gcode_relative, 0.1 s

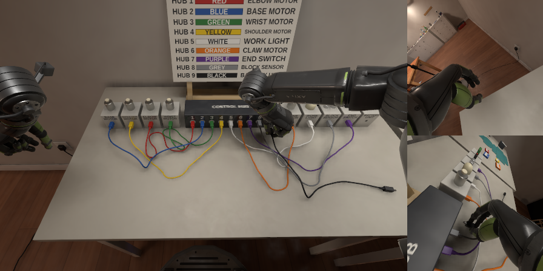R 510 -234 46, 3 0 -100, -9 -100 0, 5, tips 14 35 124, 25 56 125, 3 54 125, -10 43 56, -22 41 51. L 384 427 144, 4 0 -100, 0 -100 0, 23, tips 15 -28 124, 24 -66 125, 6 -66 125, -10 -40 66, -21 -39 60. Base. Head 0 52. Camera 98 1 551, 62 0 -79, 0 -100 0

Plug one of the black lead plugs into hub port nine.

T1 G91 G1 X1.6 Y-0.1 Z-0.5 A0.0 B0.0 C-0.1 S0.0
T2 G91 G1 X0.0 Y0.0 Z0.0 A0.0 B0.0 C0.0 S23.1
